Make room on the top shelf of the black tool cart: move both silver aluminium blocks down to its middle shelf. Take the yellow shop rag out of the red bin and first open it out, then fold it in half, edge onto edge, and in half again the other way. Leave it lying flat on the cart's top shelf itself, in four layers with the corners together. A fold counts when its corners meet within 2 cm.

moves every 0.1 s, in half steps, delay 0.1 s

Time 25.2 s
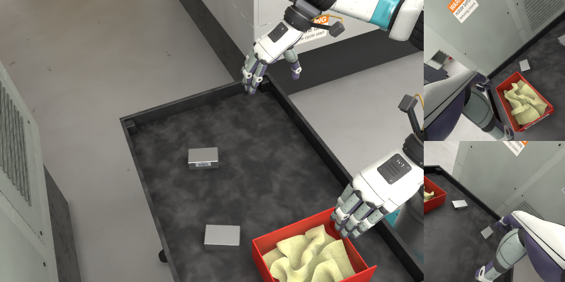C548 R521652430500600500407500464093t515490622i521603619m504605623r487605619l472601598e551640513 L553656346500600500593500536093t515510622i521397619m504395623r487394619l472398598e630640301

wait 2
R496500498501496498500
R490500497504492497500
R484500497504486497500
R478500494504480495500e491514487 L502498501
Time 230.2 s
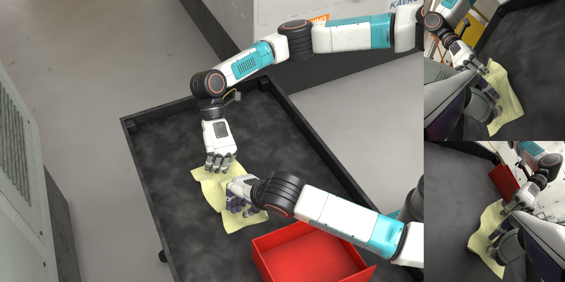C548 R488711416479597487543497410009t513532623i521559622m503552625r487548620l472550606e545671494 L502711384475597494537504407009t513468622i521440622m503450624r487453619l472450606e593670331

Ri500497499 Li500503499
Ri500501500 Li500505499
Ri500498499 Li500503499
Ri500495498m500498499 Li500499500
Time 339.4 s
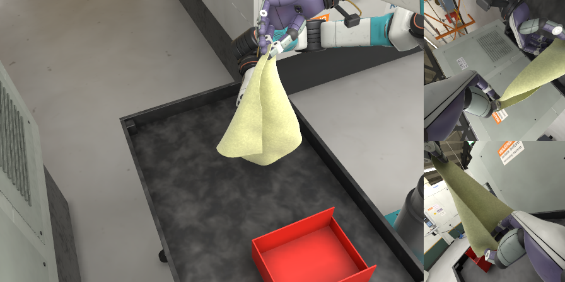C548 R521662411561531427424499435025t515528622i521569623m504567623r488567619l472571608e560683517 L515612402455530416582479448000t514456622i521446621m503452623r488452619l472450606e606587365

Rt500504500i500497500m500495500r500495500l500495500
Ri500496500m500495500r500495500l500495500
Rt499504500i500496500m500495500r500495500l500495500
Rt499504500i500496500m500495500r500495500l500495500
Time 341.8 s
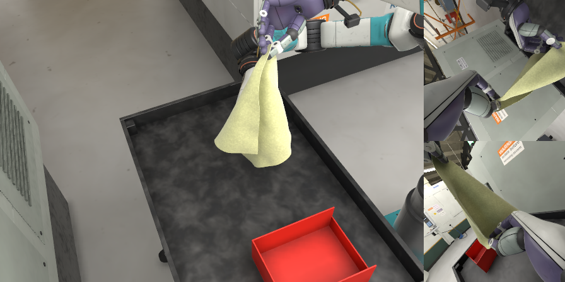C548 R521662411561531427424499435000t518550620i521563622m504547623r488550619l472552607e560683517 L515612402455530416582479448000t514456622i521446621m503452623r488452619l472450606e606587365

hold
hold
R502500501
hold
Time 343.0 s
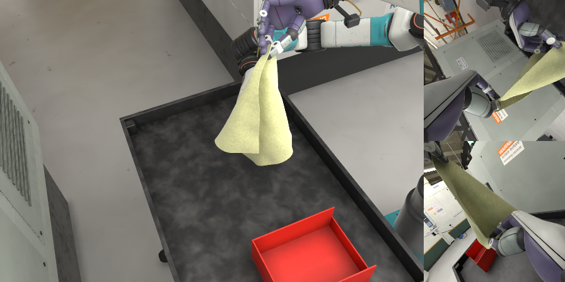C548 R521662411561531427424499435000t518550620i521563622m504547623r488550619l472552607e560683517 L515612402455530416582479448000t514456622i521446621m503452623r488452619l472450606e606587365

hold
hold
hold
hold
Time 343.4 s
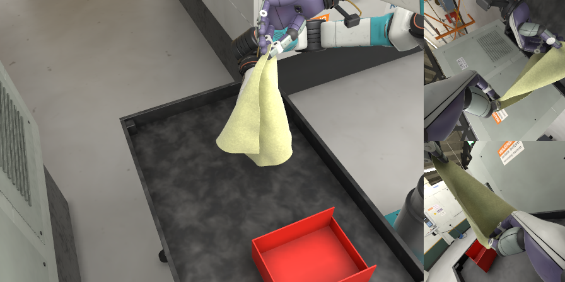C548 R521662411561531427424499435000t518550620i521563622m504547623r488550619l472552607e560683517 L515612402455530416582479448000t514456622i521446621m503452623r488452619l472450606e606587365

hold
hold
hold
hold
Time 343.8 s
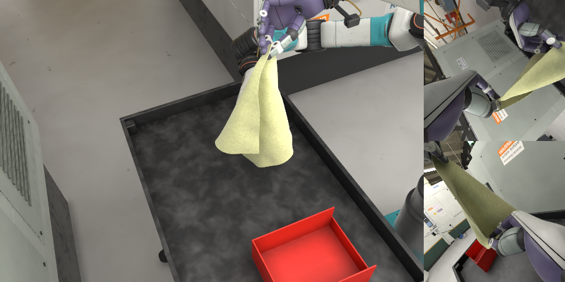C548 R521662411561531427424499435000t518550620i521563622m504547623r488550619l472552607e560683517 L515612402455530416582479448000t514456622i521446621m503452623r488452619l472450606e606587365

hold
hold
R502496505505502503500e500484509 L505502498505498503500
R502494510508504506500e501476516 L510506494510496503500
R503490517511506510500 L515510492516494503500
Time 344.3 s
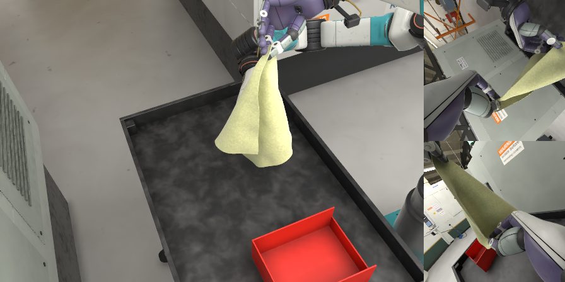C548 R521662412560534428423500436000t518550620i521563622m504547623r488550619l472552607e560680519 L515613402455532417583481448000t514456622i521446621m503452623r488452619l472450606e606587364

R501488521514506511500 L517514488521492503500
R501484525516508512500 L520518486524490505500
R504484529519510516500 L526522484530488508500e511500468
R503482530523512518500 L528522485532488507500e512502466
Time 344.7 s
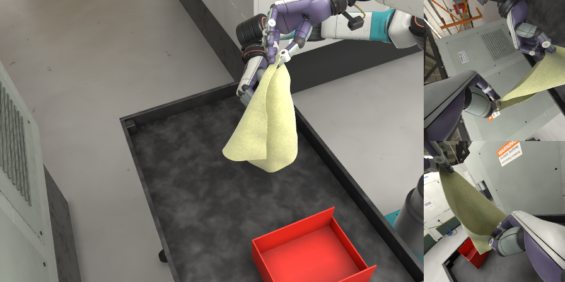C548 R521660417552547429420500441000t518550620i521563622m504547623r488550619l472552607e561673524 L519617399459544420587493451000t514456622i521445621m503452623r488452619l472450606e608588358

R502480532523512520500 L528522485534486508500e511506463
R503482530523512520500 L524526483534486508500e509508462
R502482528523510520500 L524526483534486508500
R503482526523510520500 L525526485534486508500
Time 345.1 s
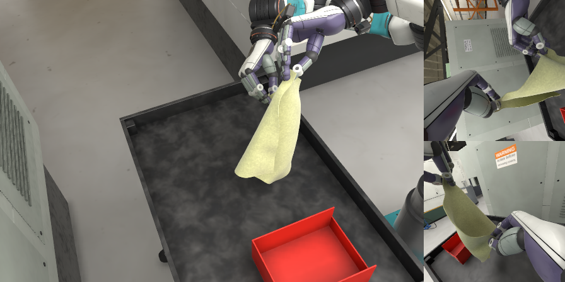C548 R520657424537566435415497448000t518550620i520563622m504547623r488550619l472552607e563665529 L525623396463561430591510461000t515456622i521445621m503452623r488452619l472450606e610589349

R503484526523510522500 L522528486534484508500
R502484523524510523500 L520528487534484508500
R503486521524510523500 L520528487534484508500
R502486519523510525500 L518530486534484508500e506516470
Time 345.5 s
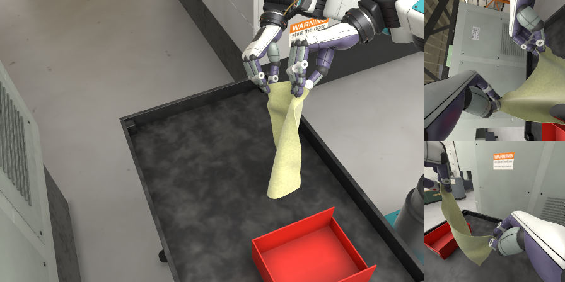C548 R520654429520582446412491454000t518550620i520563622m504547623r488550619l472552607e564660530 L530630394466576444594524476000t515456622i521446621m503452623r488452619l472450606e611593341

R502486519522510524500 L516530490534484508500e505516471
R502486519523510522500 L515530492532484507500e503518470
R503488517524510523500 L515530492532484507500e502520472
R502488514523510525500 L515530492534484508500e501522471
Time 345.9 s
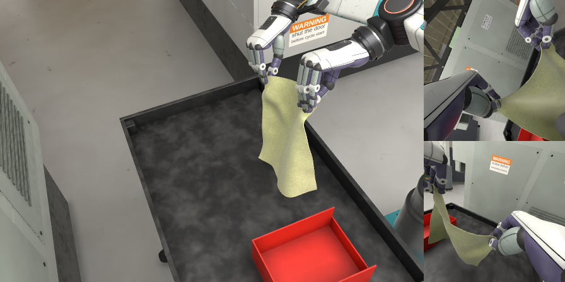C548 R520651434500592460411482459000t518550620i520563622m504547623r488550619l472552607e563657530 L534637392467586461594534496000t515456622i521446621m503452623r488452619l472450606e612597335

R503488512523508525500 L514530494532484507500e500524473
R503490512522508524500 L512528495530484508500e500522478
R502492510518506522500 L509528495526486506500
R501492507514504516500 L508522497522490506500
